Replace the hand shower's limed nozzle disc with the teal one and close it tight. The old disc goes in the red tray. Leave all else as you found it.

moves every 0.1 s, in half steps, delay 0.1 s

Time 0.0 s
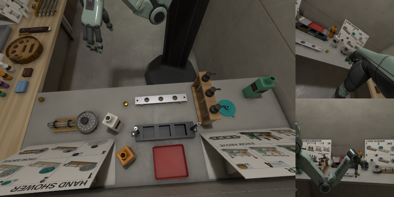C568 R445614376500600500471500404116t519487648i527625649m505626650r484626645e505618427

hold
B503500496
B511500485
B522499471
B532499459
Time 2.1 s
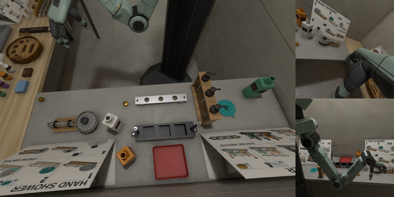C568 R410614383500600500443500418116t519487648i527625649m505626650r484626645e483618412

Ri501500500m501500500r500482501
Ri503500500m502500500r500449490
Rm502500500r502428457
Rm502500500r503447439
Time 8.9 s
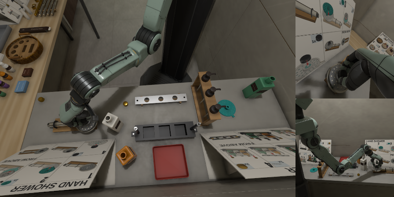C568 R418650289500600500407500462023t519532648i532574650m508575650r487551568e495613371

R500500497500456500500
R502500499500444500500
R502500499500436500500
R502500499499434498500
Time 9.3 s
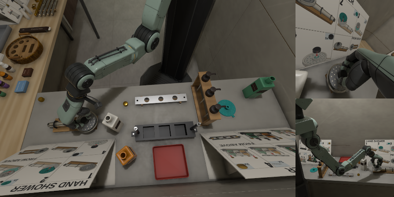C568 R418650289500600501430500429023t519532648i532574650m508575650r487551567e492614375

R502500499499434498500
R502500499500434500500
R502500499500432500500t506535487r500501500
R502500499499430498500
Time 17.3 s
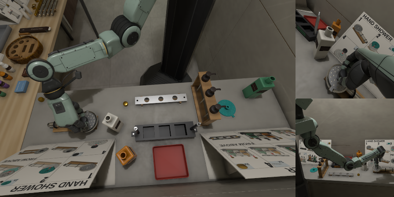C568 R419647289500600500527500404025t519533648i531577650m508576649r487549573e472600370

R500486500
R500496500r500501497
hold
Rt502513497r500501497
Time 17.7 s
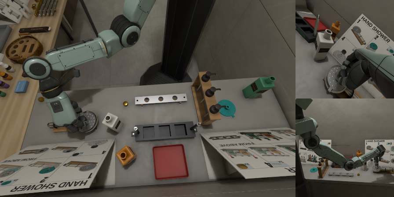C568 R419645289500600500527500404025t519533648i531577650m508576649r487550570e472600370

R498498501
R493486507500504500500
R486478518500510500500
R471490538500514500500
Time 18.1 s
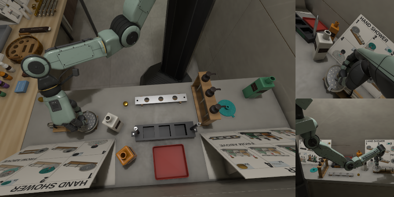C568 R417643291500600500523500403025t520533648i531577650m508576649r487551568e472601371

R455508557500516500500
R445526564500518500500
R443540565500520500500
R450552560500520500500
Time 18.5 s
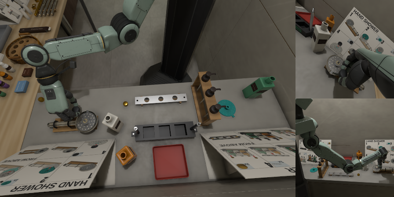C568 R406648304500600500510500400025t520533648i531577650m508576649r487551568e470603379

R458554552500518500500m500495499r500501500
R473550534500514500500t502515496i499491497m500494498
R487544517501510502500t502517496m500493498
R496538505t502519495i498490497m499492497
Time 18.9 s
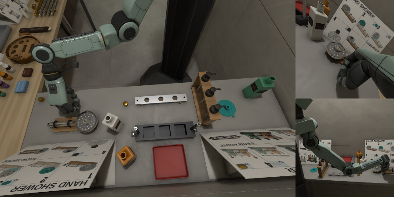C568 R399659312501600500498500400025t520533648i531577650m508576649r487552568e470605383

R500530500t501514497i499492498m500494498
R500518497t500505499i500497499m500498499
R502508499t500499500i501500500m500501500
Ri500501500m500501500
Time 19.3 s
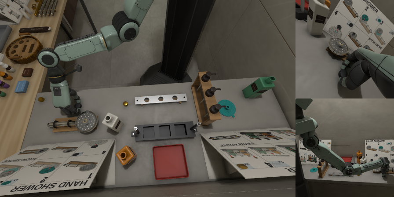C568 R399663312500600500498500400027t519531649i532578650m508577650r487552568e470605383

R500500500t500499500m500501500
Ri499501500m500501500
Rt500497500i500503500m500503500
Rt500493500i500509500m500508500r500499503
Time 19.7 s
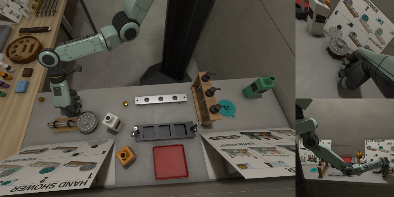C568 R399663312500600500498500400032t519529649i531580650m508580650r487552568e470605383

Rt500492500i500510500r500499506
R500498500t500494500i499507500r500499506
R500492500t500499500i499504500r500499506
R500476500t500502500i500499500r500498505
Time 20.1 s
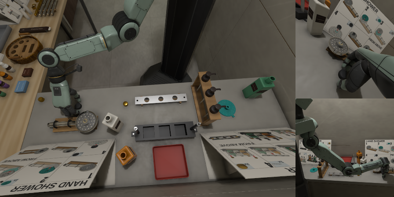C568 R399662312500600500498500400046t519523649i530589650m508586650r487550576e470605383

R500460500r500498505
R500450500i500498500r500499503
R500448500t500501500i500499500
R500456500i500499500
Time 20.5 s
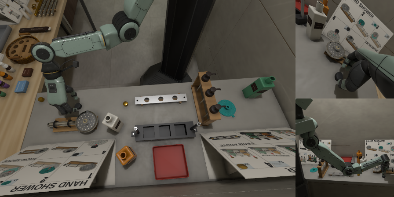C568 R399653312499600500498500400043t519525649i531587650m508586650r487548580e470605383

R500468500
R500484500
hold
hold
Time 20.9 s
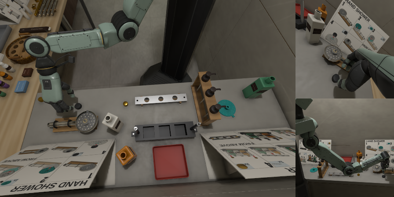C568 R399648312500600500498500400042t519525649i531587650m508586650r487548580e469604383

Ri500501500
Rt500494501i499508502m499493496
Rt500482502i496521502m498476480
Rt500471501i495530500m499471461
Rt500470498i491524498m501478453
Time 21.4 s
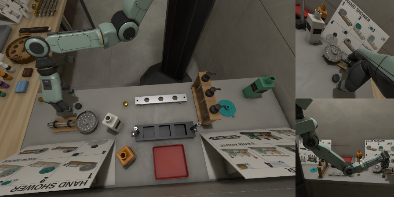C568 R399648312500600500498500400066t519501651i526615652m507557617r487548580e469604383

Rt500480496i493516496m501490468
Rm501499484
Rt500497499m501500492
Rt500499500
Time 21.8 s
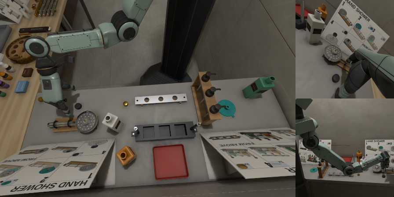C568 R399648312500600500498500400081t519487647i520621650m508553592r487548580e469604383

Rm500499498
hold
R500498500
hold
R505496494500498500500t500503501i499497500
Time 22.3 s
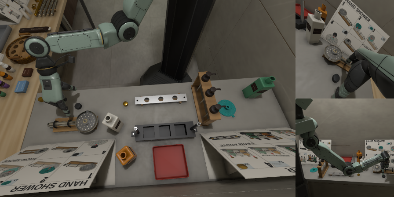C568 R399648312500600500498500400081t519487648i520621650m508552590r487548580e469604383

R514496482500492500500t500506501i499494500
R520496473500490500500t500509501i499492500
R522496472500490500500t500510500i500495498
R522494472500490500500t500510500i500497498
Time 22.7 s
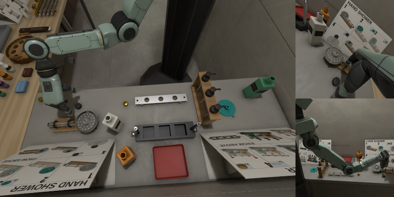C568 R402648308500600500504500400067t520495649i519611652m508552590r487548580e470604380

R522494472500488500500t500510500i500496499
R522494472500488500500t500510500i500493500
R523494471499490498500t500509496i500490495
R523496471499490498500t500510490i500490490
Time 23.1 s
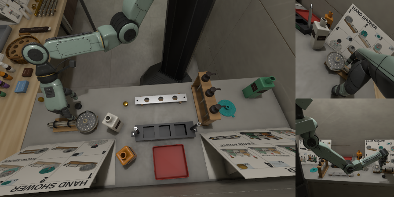C568 R407646302500600500512500401051t520509649i519604650m508552590r487548580e470602377

R522498472500490500500t502510484i502491485
R522498472500490500500i501495490
R522498472500490500500t501505490i501497492
R522500472500490500500i501497495
